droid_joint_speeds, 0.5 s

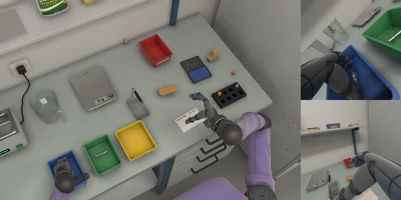R joints 94 42 -35 135 52 -116 118, 482 -200 308, 58 52 -63, 72 -68 11, 83, tips 17 -11 104, 26 92 107, 7 92 107. L joints 80 60 -65 110 56 -75 48, 572 309 31, -1 0 -100, -100 0 1, 82, tips 17 9 105, 26 -88 106, 7 -88 106. Torso joints 260. Camera 78 245 1393, 41 -26 -87, -49 -87 4

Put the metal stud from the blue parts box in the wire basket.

[0.00, 0.00, 0.00, 0.00, 0.00, 0.00, 0.00, 0.00, 0.000, 0.000, 0.000, 0.000, 0.000, 0.000, 0.000, 0.000, 0.000, -0.05, 0.00, -0.01, 0.00, -0.04, 0.05, 0.01, 0.01, 0.000, 0.000, 0.000, 0.000, 0.000, 0.000, 0.000, 0.000, 0.000, 0.000]
